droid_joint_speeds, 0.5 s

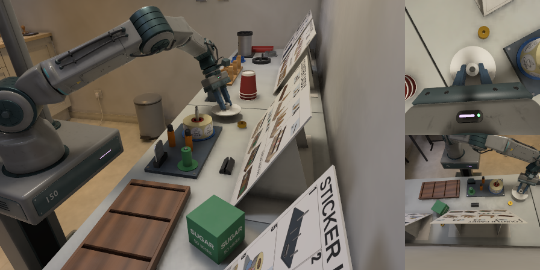R joints -39 67 53 72 -79 79 -59, 416 547 811, 43 -15 -89, -31 -95 1, 29. Torso joints 450. Camera 745 -404 1235, -37 80 -48, 92 38 -6

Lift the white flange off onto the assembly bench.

[-0.02, 0.07, -0.04, -0.01, -0.04, -0.05, 0.04, 0.82, 0.000]
